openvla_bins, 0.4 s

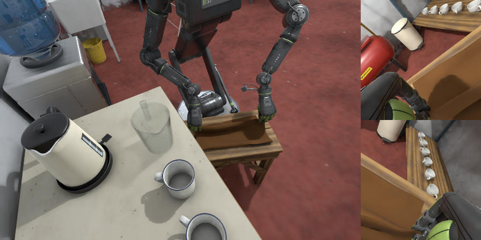R 101 51 1031, 12 64 76, -5 77 -64, 0, tips 16 37 123, 22 48 125, 4 44 124, -13 47 121, -27 49 110. L 439 0 1020, 12 64 76, -11 -75 65, 0, tips 15 -39 125, 22 -50 126, 7 -50 126, -12 -47 122, -28 -49 110. Camera 1375, -12 -64 -76

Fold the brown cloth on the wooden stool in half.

128 127 128 128 128 128 0 128 128 128 128 128 128 128 128 128 128 128 128 128 128 128 128 127 128 128 128 128 0 128 128 128 128 128 128 128 128 128 128 128 128 128 128 128
